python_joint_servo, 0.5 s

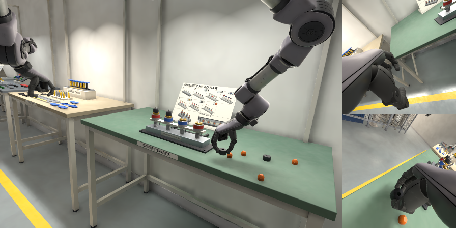R joints -42 52 92 103 -34 -90, 164 -460 913, 0 0 -100, 63 77 0, 26, tips 14 27 124, 22 68 125, 5 67 125, -12 42 57, -28 40 51. L joints 32 6 67 32 -73 -47, 627 249 1065, 0 0 -100, -74 68 0, 26, tips 16 -18 109, 23 -75 110, 5 -43 74, -11 -40 66, -27 -38 59. Torso joints 717. Base. Camera -463 45 1235, 90 -38 -23, -38 -93 5
right.servo_j([-0.738, 0.910, 1.605, 1.806, -0.600, -1.565])
right.gripper.move(0.026)
right.move_thumb(0.014, 0.027, 0.124)
right.move_index(0.022, 0.068, 0.125)
right.move_middle(0.005, 0.067, 0.125)
right.move_ring(-0.012, 0.042, 0.057)
right.move_little(-0.028, 0.040, 0.051)
left.servo_j([0.563, 0.106, 1.173, 0.555, -1.278, -0.816])
left.gripper.move(0.026)
left.move_thumb(0.016, -0.018, 0.109)
left.move_index(0.023, -0.075, 0.110)
left.move_middle(0.005, -0.043, 0.074)
left.move_ring(-0.011, -0.040, 0.066)
left.move_little(-0.027, -0.038, 0.059)
torso.move(0.717)
base.move(0.000, 0.000, 0.000)

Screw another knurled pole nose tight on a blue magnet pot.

right.servo_j([-0.471, 0.896, 1.853, 1.470, -1.060, -1.358])
right.gripper.move(0.009)
right.move_thumb(0.017, 0.045, 0.119)
right.move_index(0.021, 0.058, 0.123)
right.move_middle(0.005, 0.059, 0.122)
right.move_little(-0.028, 0.039, 0.053)
left.servo_j([0.563, 0.106, 1.174, 0.554, -1.278, -0.816])
left.move_index(0.024, -0.075, 0.110)
left.move_middle(0.005, -0.043, 0.073)
left.move_ring(-0.012, -0.040, 0.065)
